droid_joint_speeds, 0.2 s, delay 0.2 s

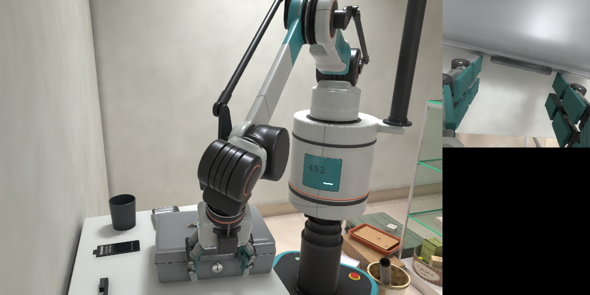R joints -1 72 125 -15 109 -40, 763 -45 64, -32 -25 -91, -62 78 0, 85. Torso joints 105. Camera 1244 230 469, -83 -47 -30, -49 87 1

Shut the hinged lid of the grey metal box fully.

[-0.03, -0.17, -0.21, 0.01, 0.01, 0.03, 0.29, 0.000]
